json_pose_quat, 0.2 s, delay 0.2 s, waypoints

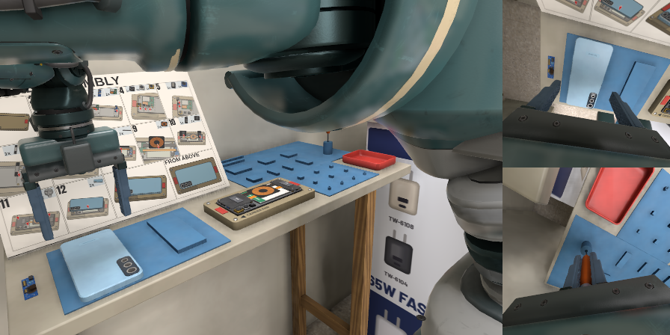R 486 -319 82, 0 0 -100, -66 75 0, 15. L 362 341 74, 0 0 -100, 1 -100 0, 92. Base. Camera -116 395 271, 77 -56 -31, -60 -80 -6
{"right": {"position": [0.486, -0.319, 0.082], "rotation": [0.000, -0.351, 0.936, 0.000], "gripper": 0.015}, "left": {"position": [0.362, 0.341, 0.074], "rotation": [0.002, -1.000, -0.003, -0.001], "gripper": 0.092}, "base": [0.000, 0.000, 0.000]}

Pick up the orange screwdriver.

{"right": {"position": [0.485, -0.317, 0.107], "rotation": [0.001, -0.354, 0.935, 0.001], "gripper": 0.000}, "base": [-0.001, 0.000, 0.000]}
